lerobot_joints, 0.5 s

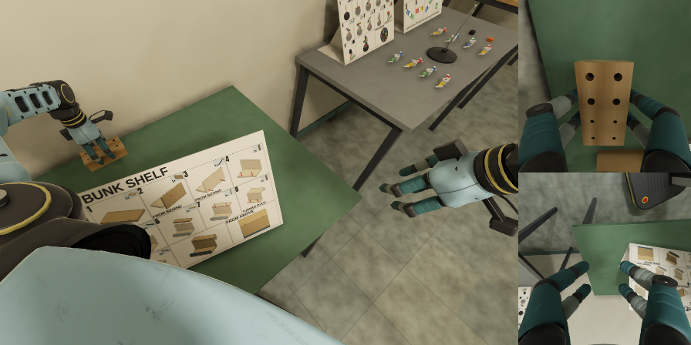R joints 81 59 -74 127 89 -74 -85, 419 -107 303, 20 37 -91, -89 46 0, 40, tips 19 -28 131, 19 28 131, -19 28 131, -19 -28 131. L joints 64 84 -101 49 114 -61 24, 308 702 79, -1 0 -100, -43 -90 1, 52, tips 19 34 130, 19 -35 131, -19 -35 131, -19 34 131. Torso joints 761. Base. Head 27 56. Camera 116 34 669, 49 25 -83, 45 -89 0
{"right_j1.pos": 81.3, "right_j2.pos": 59.4, "right_j3.pos": -73.9, "right_j4.pos": 127.3, "right_j5.pos": 89.4, "right_j6.pos": -74.5, "right_j7.pos": -85.0, "right_grip.pos": 36, "right_thumb_x.pos": 18.5, "right_thumb_y.pos": -28.0, "right_thumb_z.pos": 130.9, "right_index_x.pos": 18.6, "right_index_y.pos": 28.0, "right_index_z.pos": 130.8, "right_middle_x.pos": -18.6, "right_middle_y.pos": 28.1, "right_middle_z.pos": 130.8, "right_ring_x.pos": -18.6, "right_ring_y.pos": -28.0, "right_ring_z.pos": 130.7, "left_j1.pos": 64.1, "left_j2.pos": 83.8, "left_j3.pos": -101.3, "left_j4.pos": 49.4, "left_j5.pos": 113.8, "left_j6.pos": -61.1, "left_j7.pos": 24.4, "left_grip.pos": 47, "left_thumb_x.pos": 18.5, "left_thumb_y.pos": 33.5, "left_thumb_z.pos": 130.4, "left_index_x.pos": 18.6, "left_index_y.pos": -35.0, "left_index_z.pos": 130.9, "left_middle_x.pos": -18.6, "left_middle_y.pos": -35.1, "left_middle_z.pos": 130.9, "left_ring_x.pos": -18.6, "left_ring_y.pos": 33.6, "left_ring_z.pos": 130.7, "t1.pos": 761.4, "forward.pos": 0.0, "left.pos": 0.0, "turn_left.pos": 0.0, "pan.pos": 26.6, "tilt.pos": 56.4}

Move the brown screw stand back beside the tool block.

{"right_j1.pos": 81.3, "right_j2.pos": 59.5, "right_j3.pos": -73.9, "right_j4.pos": 127.4, "right_j5.pos": 89.5, "right_j6.pos": -74.5, "right_j7.pos": -85.1, "right_grip.pos": 36, "right_thumb_x.pos": 18.5, "right_thumb_y.pos": -27.9, "right_thumb_z.pos": 130.7, "right_index_x.pos": 18.6, "right_index_y.pos": 28.0, "right_index_z.pos": 130.5, "right_middle_x.pos": -18.6, "right_middle_y.pos": 28.5, "right_middle_z.pos": 130.6, "right_ring_x.pos": -18.6, "right_ring_y.pos": -28.1, "right_ring_z.pos": 130.6, "left_j1.pos": 56.4, "left_j2.pos": 75.4, "left_j3.pos": -101.7, "left_j4.pos": 37.0, "left_j5.pos": 123.0, "left_j6.pos": -57.9, "left_j7.pos": 17.7, "left_grip.pos": 33, "left_thumb_x.pos": 18.5, "left_thumb_y.pos": 5.5, "left_thumb_z.pos": 122.3, "left_index_x.pos": 18.6, "left_index_y.pos": 11.0, "left_index_z.pos": 111.9, "left_middle_x.pos": -18.6, "left_middle_y.pos": 9.6, "left_middle_z.pos": 112.0, "left_ring_x.pos": -18.6, "left_ring_y.pos": -10.0, "left_ring_z.pos": 112.0, "t1.pos": 761.4, "forward.pos": 0.0, "left.pos": 0.0, "turn_left.pos": 0.0, "pan.pos": 26.6, "tilt.pos": 56.4}
